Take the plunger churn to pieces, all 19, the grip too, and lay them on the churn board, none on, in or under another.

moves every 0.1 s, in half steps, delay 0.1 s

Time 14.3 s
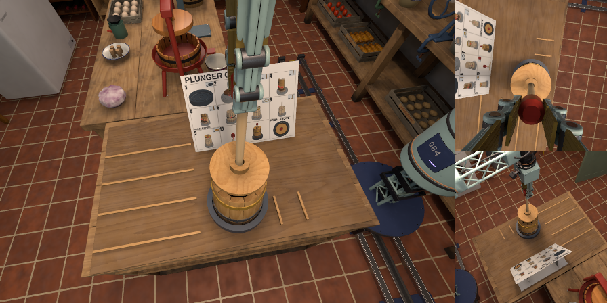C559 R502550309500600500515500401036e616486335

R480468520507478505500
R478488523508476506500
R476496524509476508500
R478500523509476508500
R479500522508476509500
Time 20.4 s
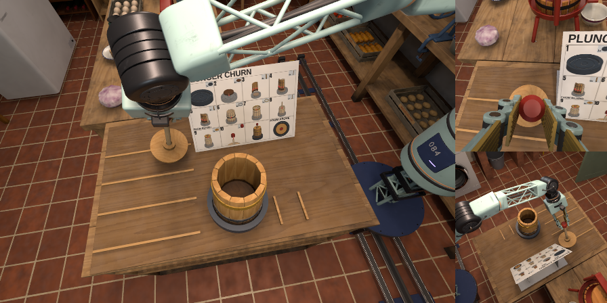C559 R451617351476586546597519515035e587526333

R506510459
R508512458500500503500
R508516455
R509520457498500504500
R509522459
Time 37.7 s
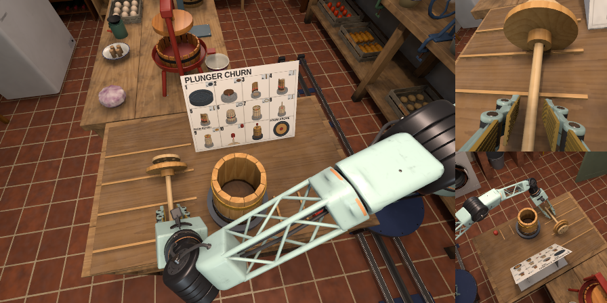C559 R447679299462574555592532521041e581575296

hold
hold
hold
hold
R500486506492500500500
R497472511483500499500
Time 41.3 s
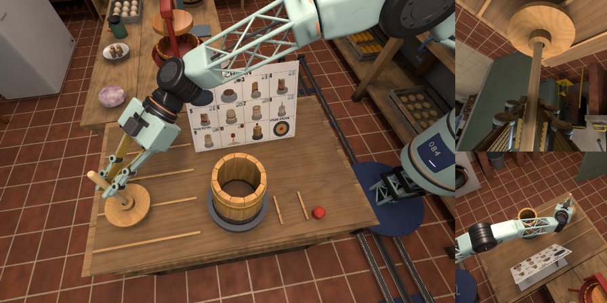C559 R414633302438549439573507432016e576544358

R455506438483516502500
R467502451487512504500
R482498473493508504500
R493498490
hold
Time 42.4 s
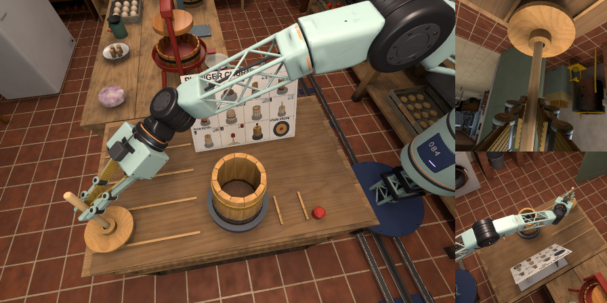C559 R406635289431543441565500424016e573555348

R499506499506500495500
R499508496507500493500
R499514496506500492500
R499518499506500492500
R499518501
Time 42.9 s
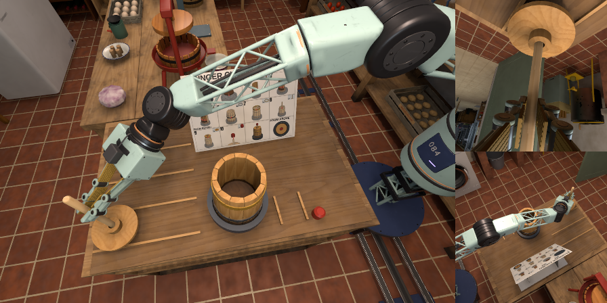C559 R406637289435551443566499425016e572558347

R499516501
R500512500
R500510500
hold
hold
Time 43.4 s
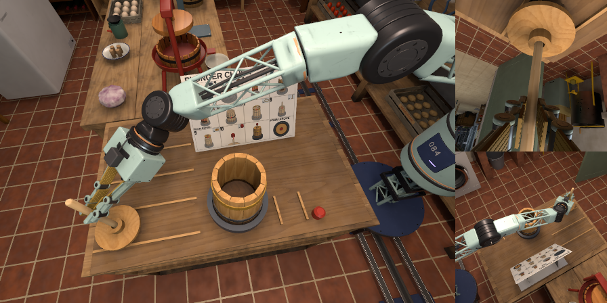C559 R405641289435552444566500424016e572560346

R503508500501500499540
R503508500501500499540
R501508501501500499540
R501508501501500499540
R501502501501500499540
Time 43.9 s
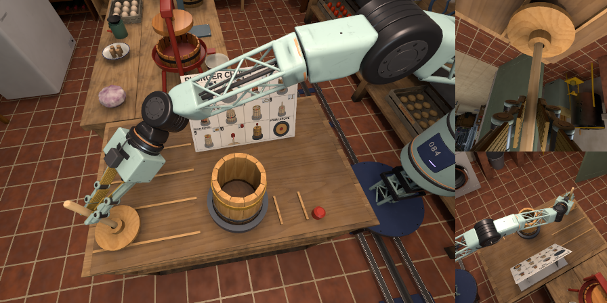C559 R405642289436552444566500424026e572561346

R503498500501500499533
hold
hold
hold
hold
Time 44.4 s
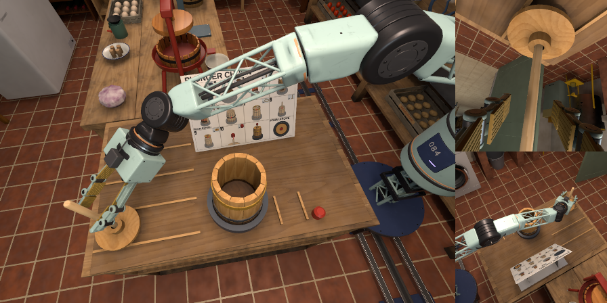C559 R405642289436553445566500424072e572560346

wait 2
R497522497
R495548497500500497500
R492576494502500496500
R492586494503500497500
R492588494503502497500
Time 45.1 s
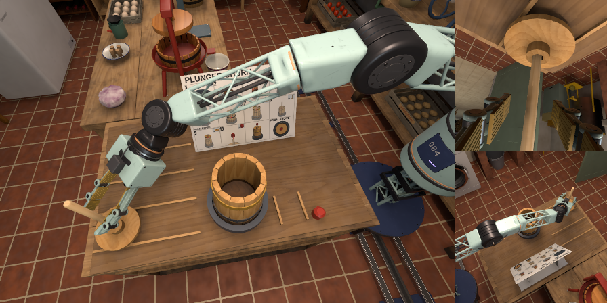C559 R405651288437555445566499425072e570568345

R493584495503502497500
R495564497
R497548500
R499532501
R500522500
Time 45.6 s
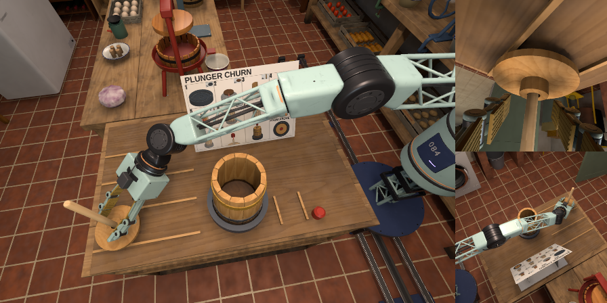C559 R403670287439558446566500424072e568585344

R499512499
hold
hold
R501500501500500500460
R500500500500500500460
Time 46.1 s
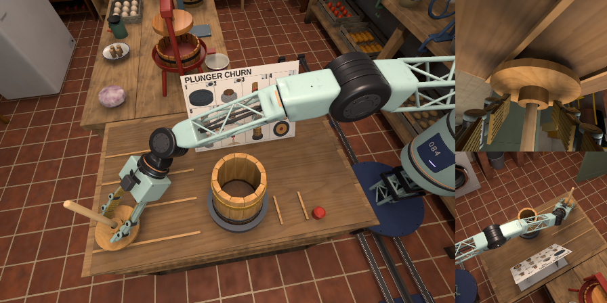C559 R403673287438557446565500424072e567587344

R500500500500500500460
hold
R500500500500500500460
R500500500500500500460
R500500500500500500490
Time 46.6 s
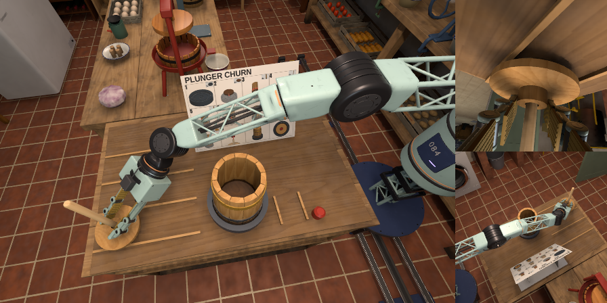C559 R403673287438558447565500424046e567587344

R500500500500500500490
R500500500500500500490
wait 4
R500488500
R500472500
R501454501
R501444501
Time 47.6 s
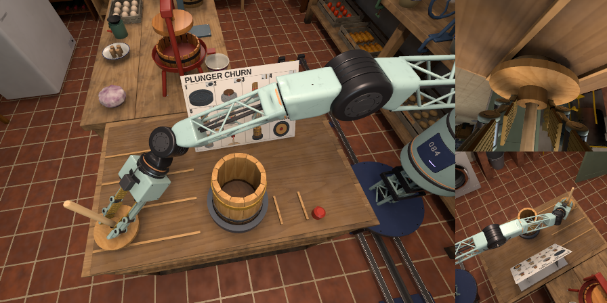C559 R403671287438557446565500424046e568585344

R503442500
R500440500
R500442500
R500444500
R500452500
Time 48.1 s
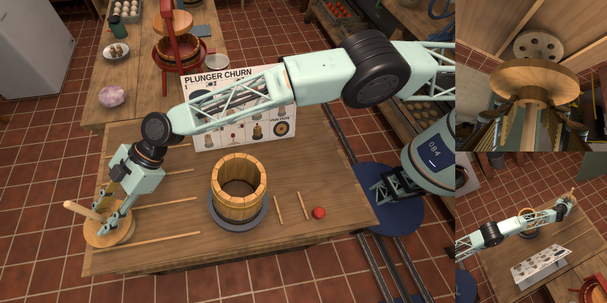C559 R403656287438558447565500424046e569575344

R500466500
R499482499
hold
hold
hold
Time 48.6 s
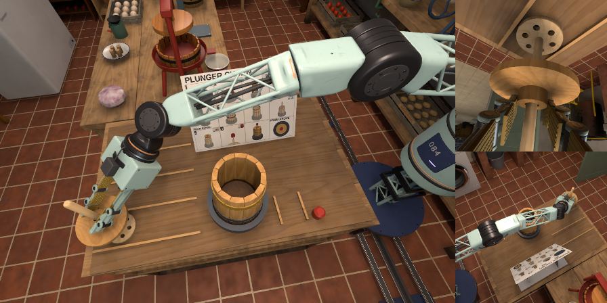C559 R403648287438558447565500424046e570570344

R500478500
R500456500
R503430503
R501416501
R501408501
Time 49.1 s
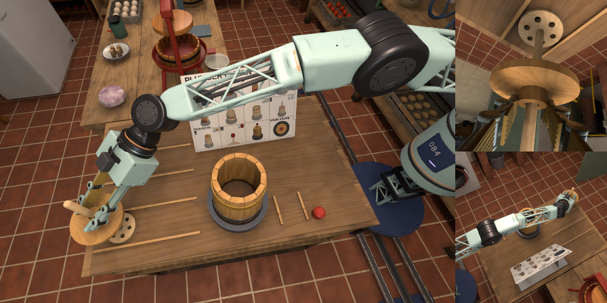C559 R403640287438557447565500424046e571566344

R501408501
R497410500
R499412499
R499416499
R499418501
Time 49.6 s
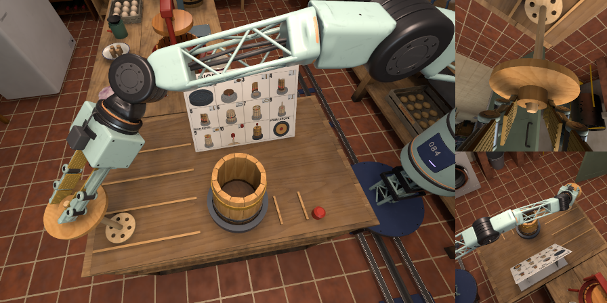C559 R403616287438558447565500424046e573557344

R498420507
R498428518499502501500
R494458551499510501500
R493488585499516501500
R491506604499520501500
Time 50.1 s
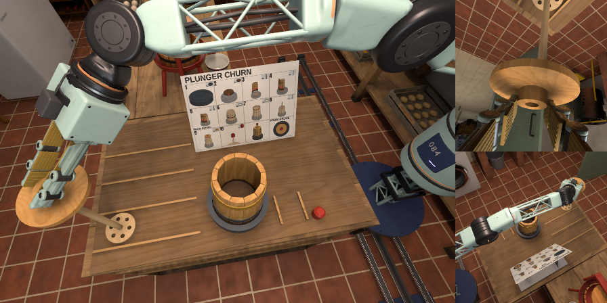C559 R403598290437558448564500423046e575551346

R494516604501522499500
R495530593503522497500
R491548580503520497500
R491574565503516497500
R492588551501514499500
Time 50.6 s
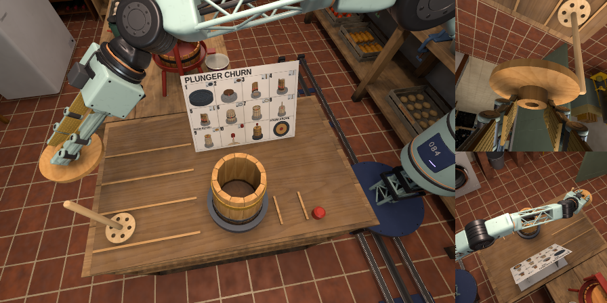C559 R400604318428557460548499412046e578539356

R492596542503512500500
R495596542503512500500
R495594542501512499500
R493594544501510499500
R492596542500510500500
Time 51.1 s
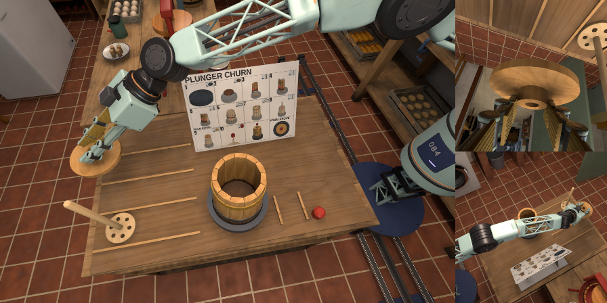C559 R398628331424557468538499408046e575546359

R492592542500512500500
R494592541500512500500
R492594539501510499500
R491586535501510501500
R494580527501508501500
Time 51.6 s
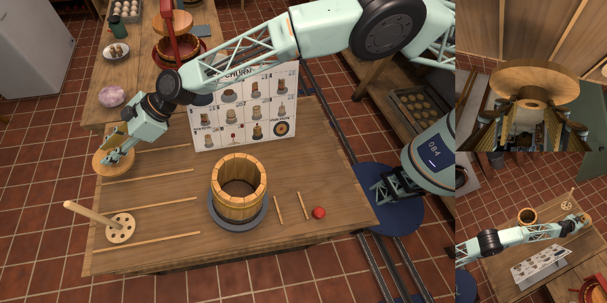C559 R396654342422558475530499405046e571560362

R496560517501506501500
R498548510500504500500
R503536503
R503530500
R501528499
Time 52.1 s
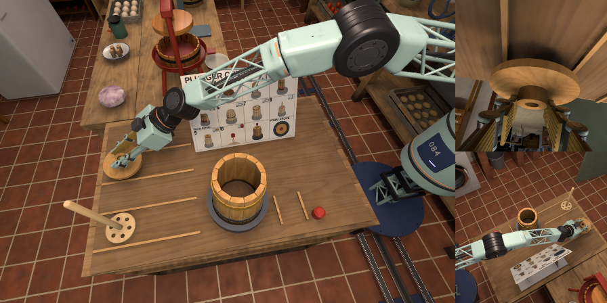C559 R395670346421557479526500403046e569571363

R501524499
R500520500
R500516500
hold
R501510504
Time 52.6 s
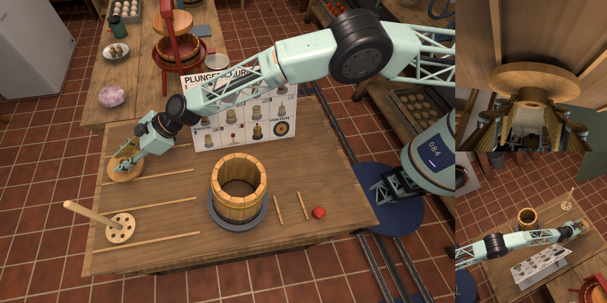C559 R395675345421557479526500403046e568575362

hold
hold
R501510504501500499520
hold
hold
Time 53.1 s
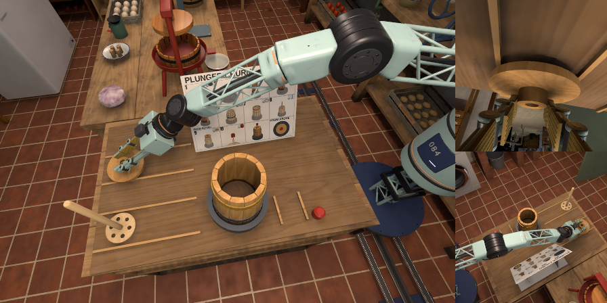C559 R395675345421557479526500403045e568575362

hold
hold
hold
hold
hold
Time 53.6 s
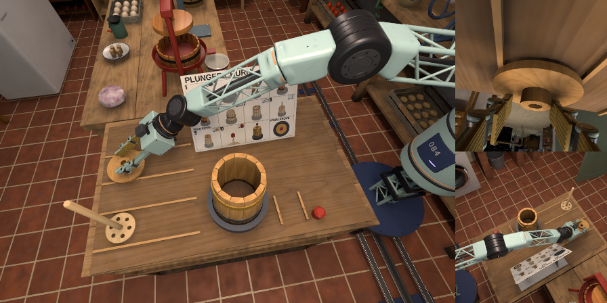C559 R395676346421558479526500403066e568575363

hold
R504480502500500500504
R511458503500500500512
R522432504499500499500
R531422502500500497518
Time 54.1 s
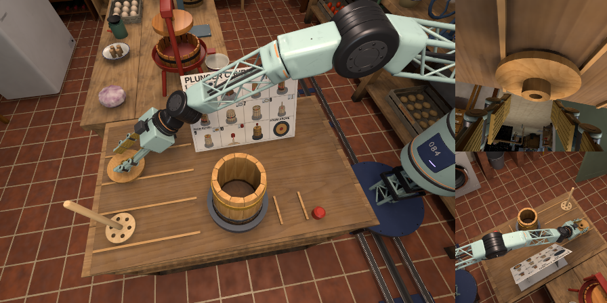C559 R396672347421557479526500403071e569571363

R547420495500502494500
R563424492502504490514
R577430487502506485500
R586434488501506483514
R586442488501506483500
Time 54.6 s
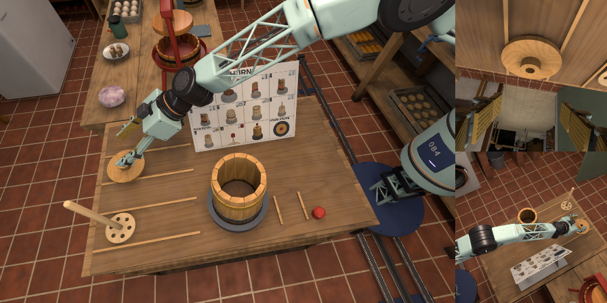C559 R410649345423561482522499402104e577543361

R584448489504506483514
R581450489504506483500
R581448489502506482500
R581450486502506482511
R585450481502506482500
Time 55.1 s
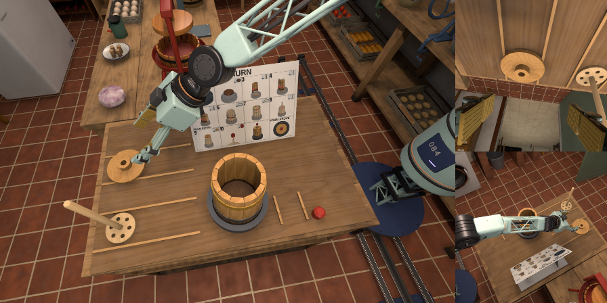C559 R430634342429570488516499401126e590516356

R591452475501506483511
R591460470502506482500
R593468463504506483508
R593474460502506485500
R593480457502506485507
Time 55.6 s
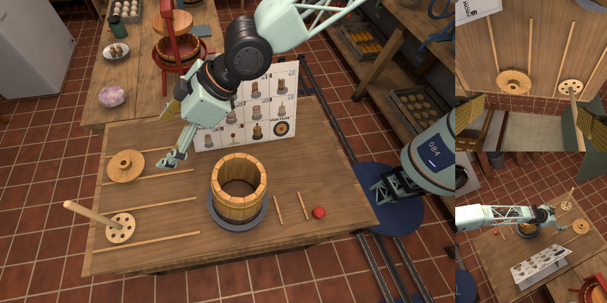C559 R454623333436577492510498401150e605495350

R590488454502504485500
R592492450504504486506
R593492451502504487500
R593492451502506487507
R593492454502506487500
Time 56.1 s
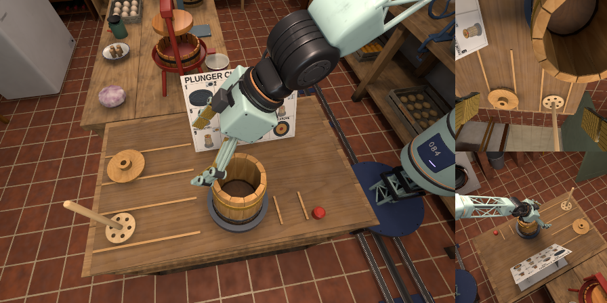C559 R479620321442582496506499400165e620481342

R592496453502504487506
R589502455502504487500
R573516462502504487500
R547540474
R522558488
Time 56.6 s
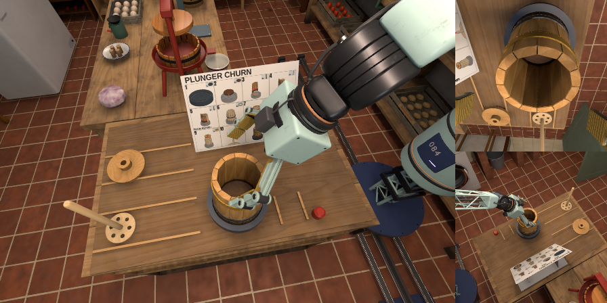C559 R500620309448585499502500400175e632473335

R507564496500500494500
R503558497
R500558500
R503554500
R503542500
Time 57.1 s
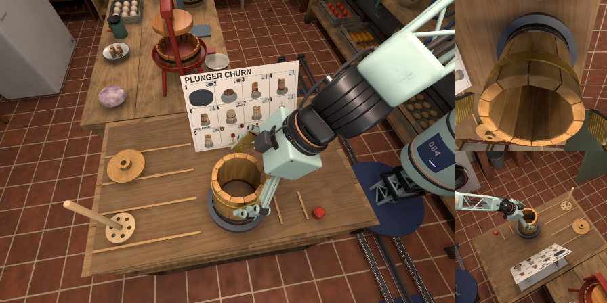C559 R502636309451587499501500400175e625479332

R501526499
R500512500
hold
hold
hold
